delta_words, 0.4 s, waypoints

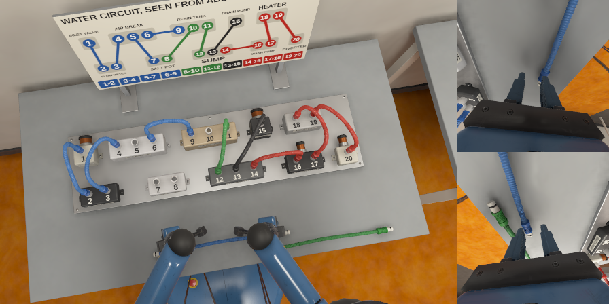R 157 1302 16, 29 95 9, -12 -6 99, 33. L -192 1298 -26, -31 95 -3, 21 4 -98, 33. Base. Camera 1361, 0 98 21, 100 0 0

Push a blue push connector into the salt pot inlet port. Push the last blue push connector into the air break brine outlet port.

R right 16 up 2 near 12 tipnear 2 ccw 3 tipright 8 L left 12 down 2 near 30 tipnear 4 cw 3 tipleft 6 B500500500
